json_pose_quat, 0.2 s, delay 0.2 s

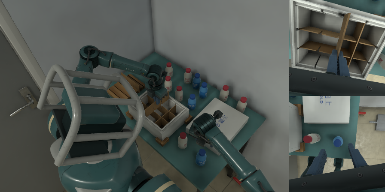R 408 -134 993, 25 7 -97, 27 -96 0, 52. L 459 203 922, 0 0 -100, 1 -100 0, 2. Base. Camera -46 -377 1883, 39 52 -76, 73 -68 -9
{"right": {"position": [0.408, -0.134, 0.993], "rotation": [0.016, -0.982, -0.137, -0.131], "gripper": 0.052}, "left": {"position": [0.459, 0.203, 0.922], "rotation": [0.001, -1.000, -0.003, -0.002], "gripper": 0.002}, "base": [0.000, 0.000, 0.000]}

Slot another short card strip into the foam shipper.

{"left": {"position": [0.458, 0.203, 0.877], "gripper": 0.000}}
